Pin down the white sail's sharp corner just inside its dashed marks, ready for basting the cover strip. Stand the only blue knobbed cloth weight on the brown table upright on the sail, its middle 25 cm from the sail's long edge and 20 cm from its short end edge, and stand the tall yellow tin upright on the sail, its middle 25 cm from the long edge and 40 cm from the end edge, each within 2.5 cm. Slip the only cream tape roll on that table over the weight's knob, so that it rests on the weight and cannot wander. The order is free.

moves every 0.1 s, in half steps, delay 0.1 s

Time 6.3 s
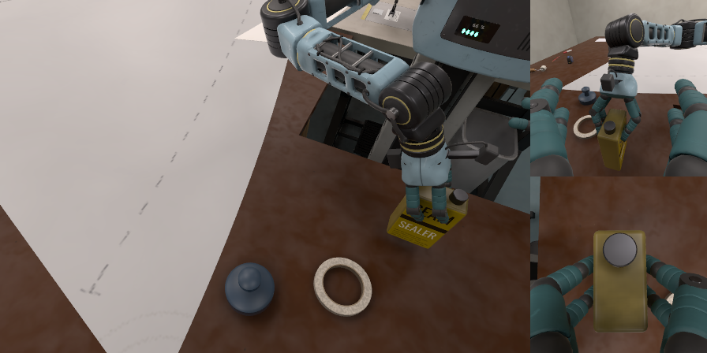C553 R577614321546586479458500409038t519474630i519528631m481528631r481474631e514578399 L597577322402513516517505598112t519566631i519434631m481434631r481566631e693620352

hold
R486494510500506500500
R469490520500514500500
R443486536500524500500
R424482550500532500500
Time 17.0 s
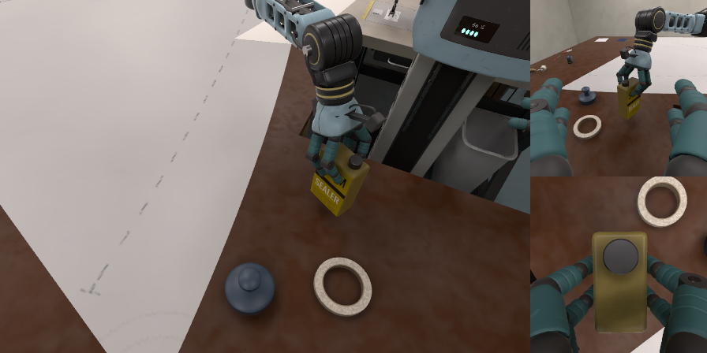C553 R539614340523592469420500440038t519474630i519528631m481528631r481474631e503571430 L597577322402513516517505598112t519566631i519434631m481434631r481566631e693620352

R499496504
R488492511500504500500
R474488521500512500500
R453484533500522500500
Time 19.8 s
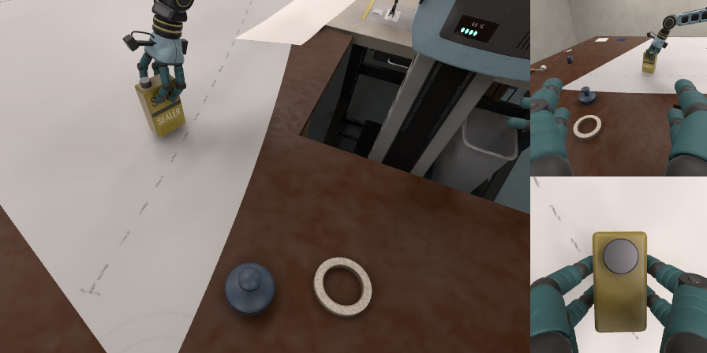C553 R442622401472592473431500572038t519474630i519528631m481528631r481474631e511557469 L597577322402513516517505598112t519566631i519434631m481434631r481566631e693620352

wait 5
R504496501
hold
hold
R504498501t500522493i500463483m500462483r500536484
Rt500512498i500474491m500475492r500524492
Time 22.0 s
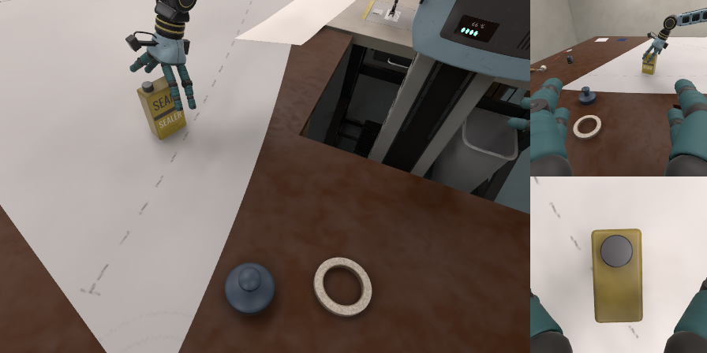C553 R444621401472592473430500572112t519406613i519594613m481591616r481408614e512556470 L597577322402513516517505598112t519566631i519434631m481434631r481566631e693620352

R553404505498494499500t500513509i500487509m500487509r500513509
R569416477498486499500t500513508i500488507m500487508r500513508
R581446442497478501500t500512507i500490505m500488507r500512507
R587474416497474501500t500510506i500490506m500492505r500509506
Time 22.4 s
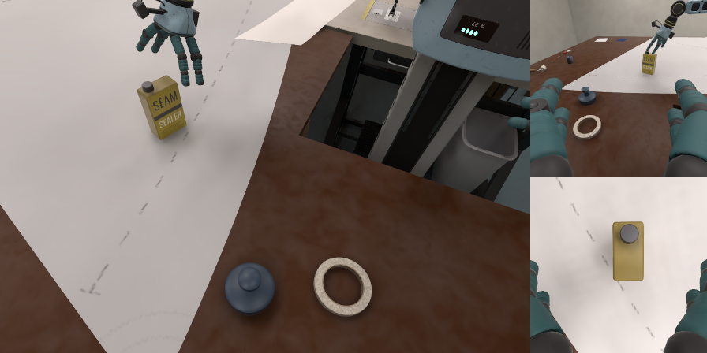C553 R452605402472592471428500570112t519417621i519584620m481581622r481417621e516554476 L597576322402513516517505598112t519566631i519434631m481434631r481566631e693620352

R588494403497470501500t500505503i500496502r500506504
R591500400497470501500t500503502i500495503
R591500400496470499500i500496502m500496502r500505502
R590498401496470499500t500508503i500486506m500485505r500515505
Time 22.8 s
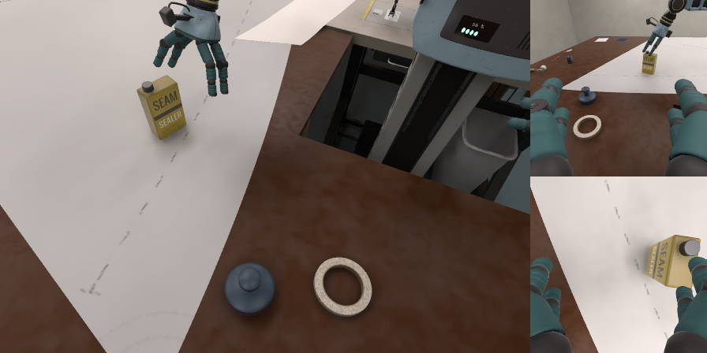C553 R467602386477591466417500556112t519426626i519577624m481573627r481426627e514554473 L597577322402513516517505598112t519566631i519434631m481434631r481566631e693620352

R590498401496472499500t500501501i500498501m500496502r500505502
R590500401496472499500t500507503i500489504m500488504r500513504
R590504401496472499500t500497499i500504499m500508497r500493497
R588508400494472501500t500497499r500492497
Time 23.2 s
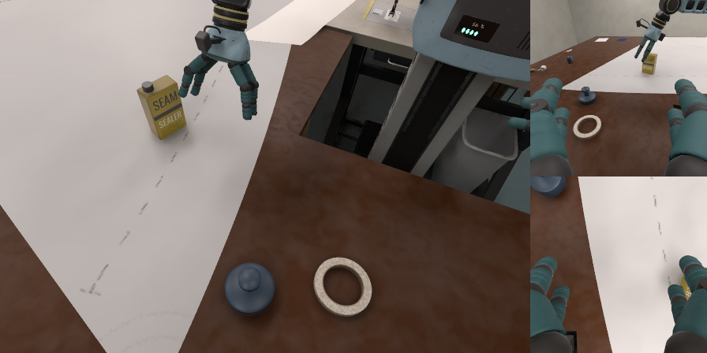C553 R483602368483591461409501541112t519430628i519569628m481565631r481435630e508558464 L597577322402513516517505598112t519566631i519434631m481434631r481566631e693620352

R587512402496474502500
R588516403496474502500
R588522403497476501500
R587526405497476501500e491534404
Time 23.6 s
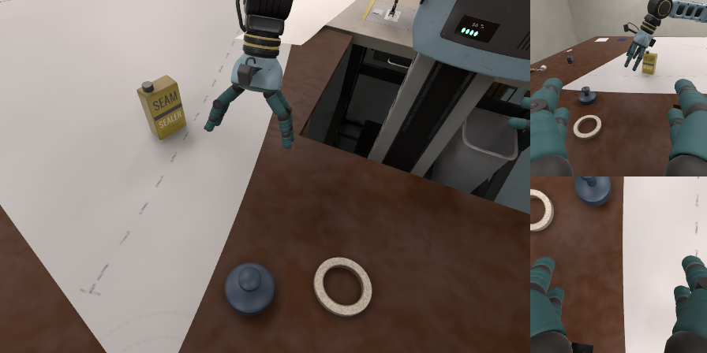C553 R499604349489590457403501525112t519427627i519572627m481572628r481428627e503565449 L597577322402513516517505598112t519566631i519434631m481434631r481566631e693620352

R586530404496478499500e497528401
R585532405496478499500
R583536407497480501500
R582542409496480502500
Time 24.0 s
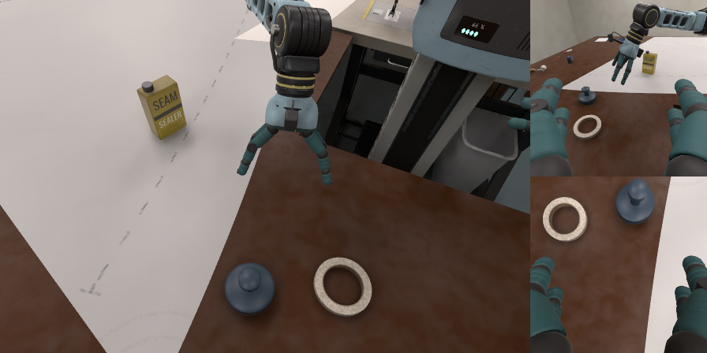C553 R514610331496589455401501511112t519427627i519573627m481573627r481427627e502571431 L597577322402513516517505598112t519566631i519434631m481434631r481566631e693620352

R582546409496482502500
R581548410496482502500
R579548413497484501500
R573546419497486501500
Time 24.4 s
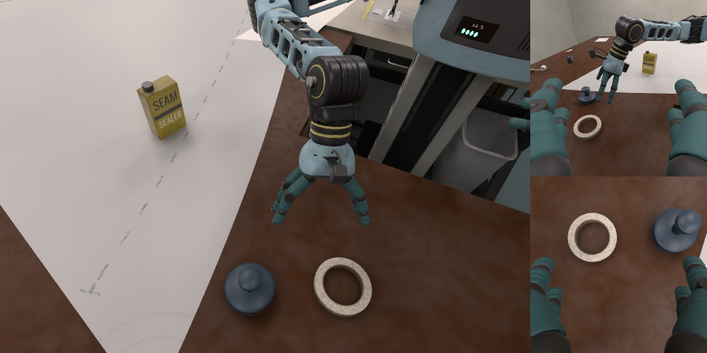C553 R529618314501589454400500499112t519427627i519573627m481573627r481427627e507577413 L597577322402513516517505598112t519566631i519434631m481434631r481566631e693620352

R559536436497488501500e538514434
R542526453497492501500
R521512476
R508504491497498501500
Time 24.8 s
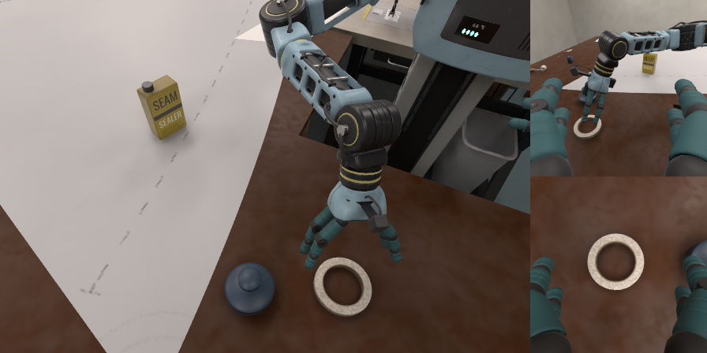C553 R540625301504589454400500491112t519427627i519573627m481573627r481427627e514580400 L597577321402513516517505598112t519566631i519434631m481434631r481566631e693620352

hold
hold
hold
hold
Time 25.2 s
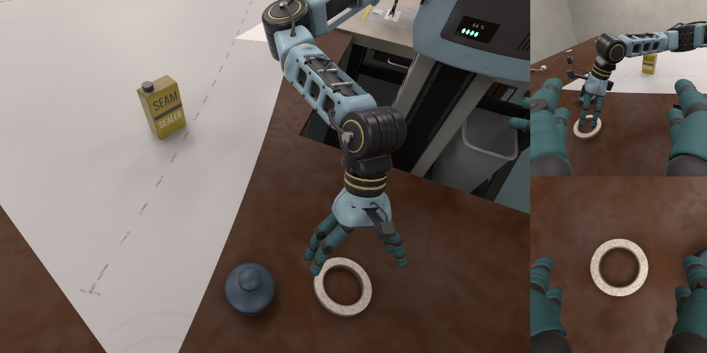C553 R541626300505588453400500490112t519427627i519573627m481573627r481427627e515580399 L597577322402513516517505598112t519566631i519434631m481434631r481566631e693620352

R499500502
R498500503
hold
hold
hold
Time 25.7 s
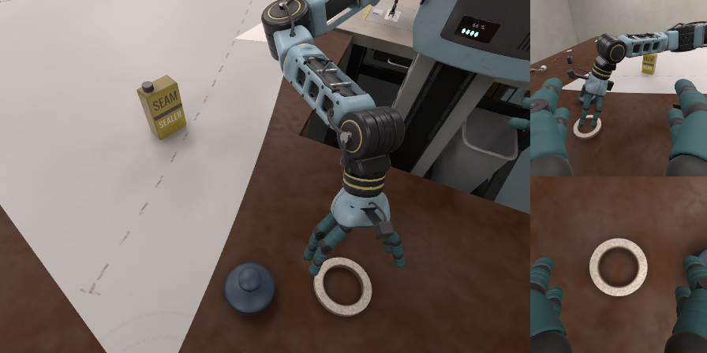C553 R541626300505588453400500490112t519427627i519573627m481573627r481427627e515581399 L597577322402513516517505598112t519566631i519434631m481434631r481566631e693620352

R501518496t500501500i500499500m500499500r500501500
R502538487
R503564478
R504576476
R505570479
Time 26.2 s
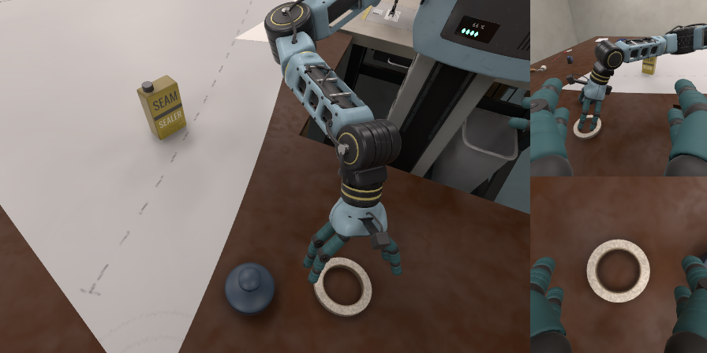C553 R541632298505588453400500490112t519428627i519572627m481572628r481428627e517583397 L597577322402513516517505598112t519566631i519434631m481434631r481566631e693620352

R504556483
R502542487
R502534489
R502520494
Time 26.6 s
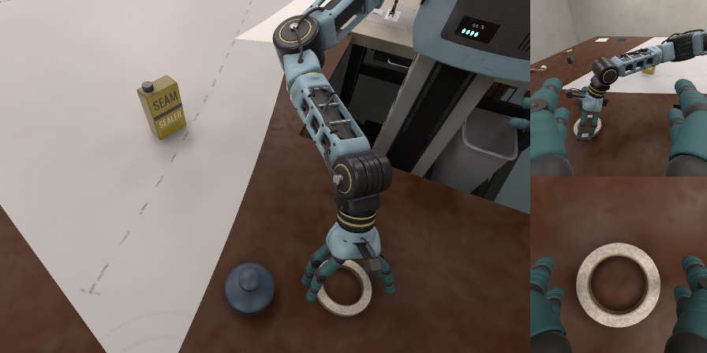C553 R542643294505588453400500490112t519428627i519571627m481572628r481428627e521587394 L597577321402513516517505598112t519566631i519434631m481434631r481566631e693620352

hold
hold
Rt500504502i500497502m500496502r500502502
Rt500510504i500491504m500490504r500508504
